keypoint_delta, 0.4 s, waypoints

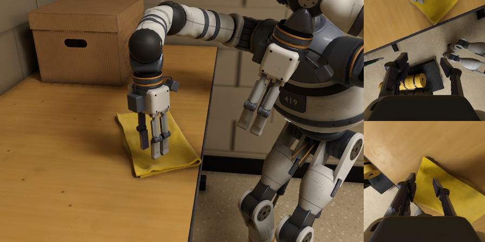R -67 429 704, 2 100 -4, -72 4 69, 41. L 146 304 611, -23 97 12, 46 0 89, 75. Camera 494, 0 46 89, 100 0 0

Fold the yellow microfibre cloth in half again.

R530499504471503493519498524 L500500500
